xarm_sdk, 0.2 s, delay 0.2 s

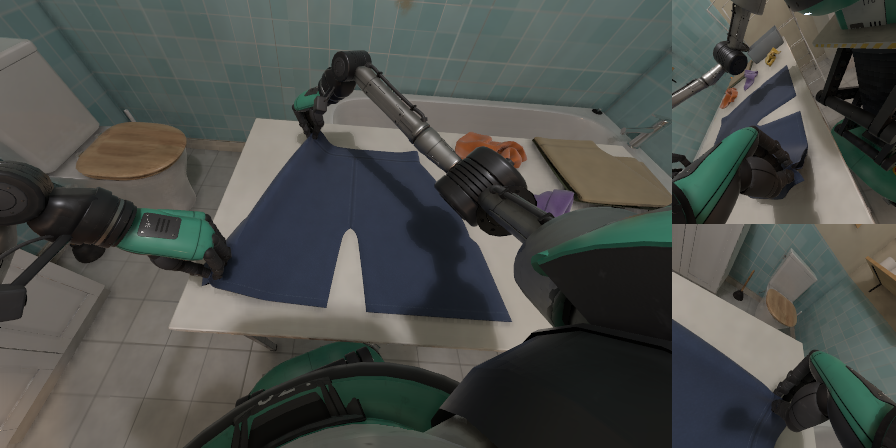R 682 -171 68, 10 -8 -99, 71 70 2, 0, tips 16 33 124, 21 48 125, 3 47 126, -12 48 122, -27 49 109. L 336 102 95, -1 0 -100, 17 99 0, 0, tips 16 -41 124, 22 -56 126, 2 -53 127, -13 -47 122, -27 -49 110. Base. Head -20 49. Camera 132 -27 468, 51 -23 -83, -34 -94 5
right.set_servo_cartesian([681.7, -171.0, 67.9, 179.0, 7.2, 134.3])
right.set_gripper_position(1)
right.move_thumb(16.0, 32.5, 123.8)
right.move_index(21.1, 47.8, 124.8)
right.move_middle(3.1, 47.4, 125.6)
right.move_ring(-12.5, 47.5, 122.0)
right.move_little(-27.2, 48.7, 109.5)
left.set_servo_cartesian([335.5, 101.8, 95.2, -179.8, -0.7, 170.4])
left.set_gripper_position(0)
left.move_thumb(15.7, -41.5, 124.1)
left.move_index(21.5, -55.7, 125.5)
left.move_middle(2.3, -52.7, 126.7)
left.move_ring(-12.8, -47.1, 121.6)
left.move_little(-27.2, -49.0, 109.6)
base.move(0.0, 0.0, 0.0)
head.move(-20.2, 48.8)

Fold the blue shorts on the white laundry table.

right.set_servo_cartesian([674.3, -188.5, 90.7, 179.3, 11.1, 131.9])
right.set_gripper_position(0)
right.move_thumb(21.1, 75.2, 100.9)
right.move_index(17.8, 23.7, 111.9)
right.move_middle(5.7, 34.6, 117.7)
right.move_ring(-12.5, 48.4, 122.0)
right.move_little(-27.1, 48.7, 109.5)
left.set_servo_cartesian([330.5, 78.2, 136.8, -179.7, -0.8, 170.3])
left.move_thumb(21.4, -83.0, 98.3)
left.move_index(19.1, -31.4, 113.4)
left.move_middle(5.1, -36.6, 117.9)
left.move_ring(-12.4, -47.4, 121.9)
left.move_little(-27.6, -49.4, 109.5)
base.move(0.0, -0.1, 0.0)
